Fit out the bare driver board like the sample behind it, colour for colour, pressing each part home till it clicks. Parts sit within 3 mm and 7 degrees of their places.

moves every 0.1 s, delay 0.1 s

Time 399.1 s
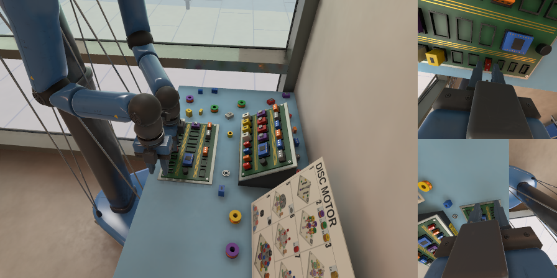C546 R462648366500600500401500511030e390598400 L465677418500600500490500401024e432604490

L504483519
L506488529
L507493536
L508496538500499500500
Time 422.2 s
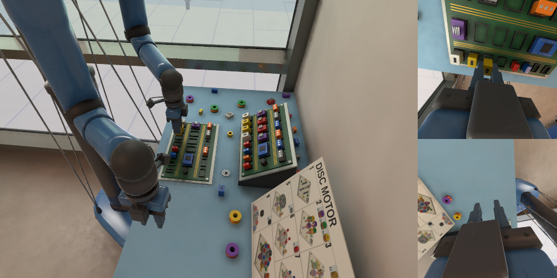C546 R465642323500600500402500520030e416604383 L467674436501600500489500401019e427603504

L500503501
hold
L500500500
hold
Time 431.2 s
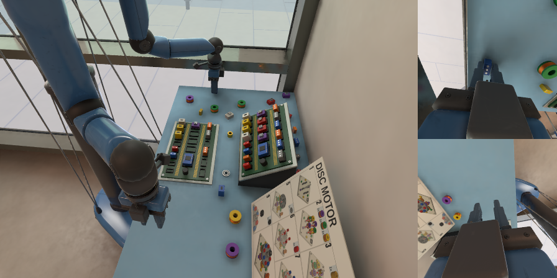C546 R465642323500600500402500520030e416604383 L506684520500600499486499401016e434604490

hold
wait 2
L500496500
L500491501
L501485501
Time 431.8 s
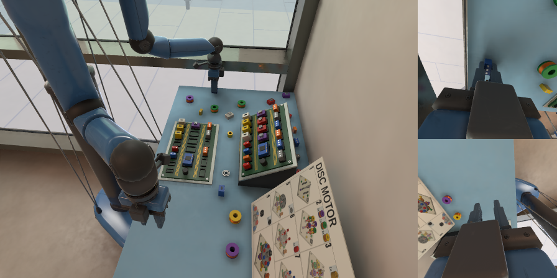C546 R465642323500600500402500520030e416604383 L506683520500600499486499401015e434604490

L501481499500501500500
L499479493500504500500
L498478486500508500500
L498481477500511500500
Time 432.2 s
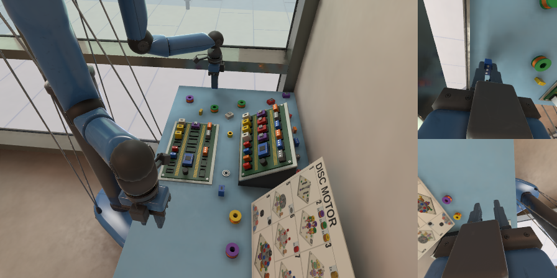C546 R465642323500600500402500520030e416604383 L506675519501600500483500401015e432604489

L498486468500513500500
L496492464500515500500
L495495463500516500500
L496497463499516500500
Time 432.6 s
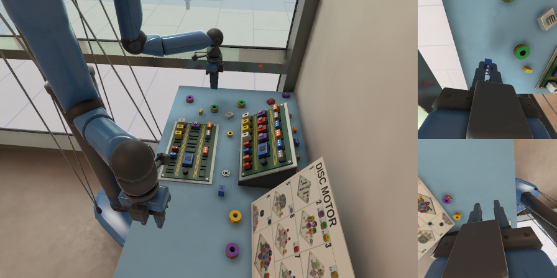C546 R465642323500600500402500520030e416604383 L505669506501600500464501407015e427604488

L497499464499517500500
L497500465499517500500
L497500465499517500500
L497500466499517500500
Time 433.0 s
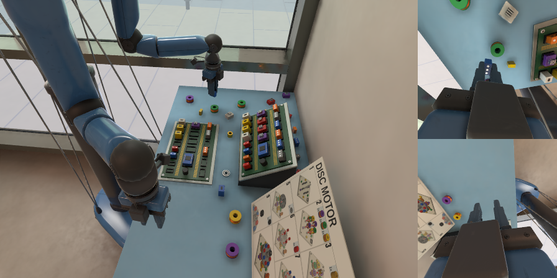C546 R465642323500600500402500520030e416604383 L503668490501600500442501419015e423603490

L497500467500517500500
L496500468500517500500
L496500468499517500500
L496500468499517500500
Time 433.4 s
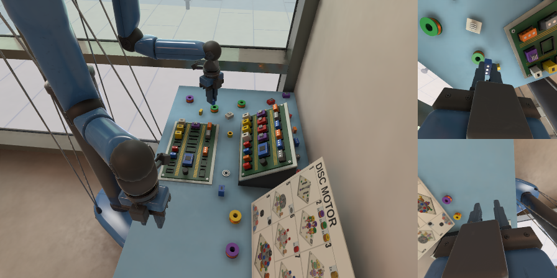C546 R465642323500600500402500520030e416604383 L502668476501600501423501437015e423603493

L496500468499517500500
L497500468499517501500
L497500467500517501500
L496500466500516500500
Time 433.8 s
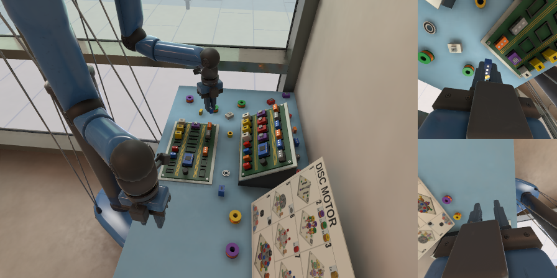C546 R465642323500600500402500520030e416604383 L500668462500600500409500459015e427604494

L495501465499516500500
L496501465499516500500
L497500466499515500500
L497501468499514500500
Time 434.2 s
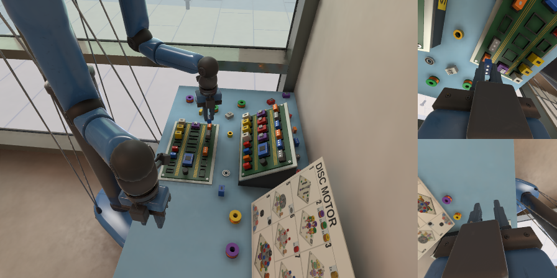C546 R465642323500600500402500520030e416604383 L498668446500600500401500483015e433604492

L497503470500512500500
L498505473500510500500
L498506477500508500500
L498509482499507500500
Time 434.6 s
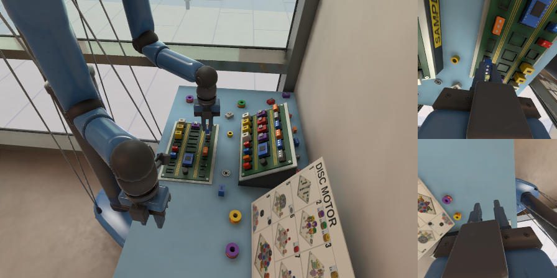C546 R465642323500600500402500520030e416604383 L497670433501600500400501502015e439604487

L499511486499506500500
L500512491500504500500
L500511496500502500500
L500509499
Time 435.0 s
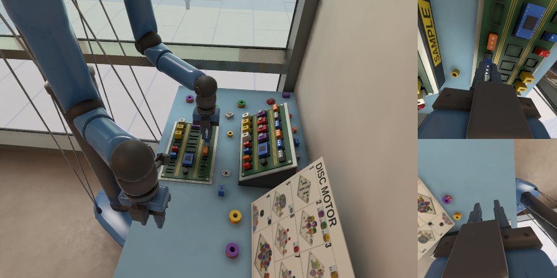C546 R465642323500600500402500520030e416604383 L497674426500600500401500511015e442604484

L500507500
hold
hold
hold
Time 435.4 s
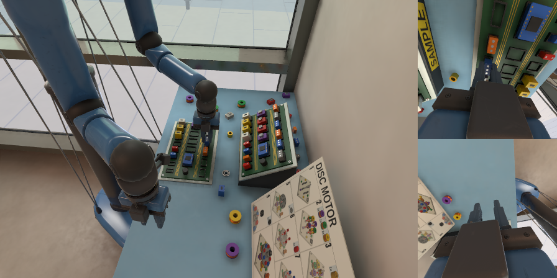C546 R465642323500600500402500520030e416604383 L497678426500600500401500511015e442604483

L499502501
L499503501
L499503501
L499502500
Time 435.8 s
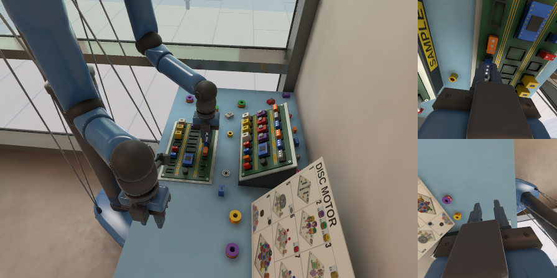C546 R465642323500600500402500520030e416604383 L496678426500600500401500511015e442604483

L499502501
L500503501
L500503501
L499503501
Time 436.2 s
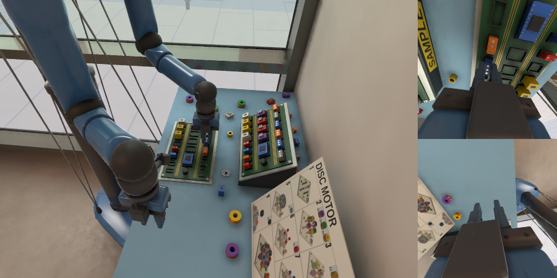C546 R465642323500600500402500520030e416604383 L497679426501600499401501511015e442604483

hold
hold
hold
L499504501
